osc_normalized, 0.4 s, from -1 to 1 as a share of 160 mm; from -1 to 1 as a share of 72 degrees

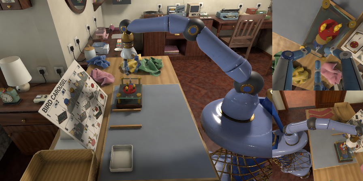R 589 -262 173, -3 0 -100, 100 -4 -3, 43, tips 0 -30 146, 26 15 146, -26 15 146. Base. Camera 557 602 648, 0 -81 -58, -100 2 -3

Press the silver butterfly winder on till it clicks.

[-0.043, 0.076, 0.126, 0.000, -0.019, 0.000, 0.12, 0.000, -0.047, 0.000, 0.042, 0.020, 0.001, -0.039, 0.022, 0.000, 0.000, 0.000, 0.000]
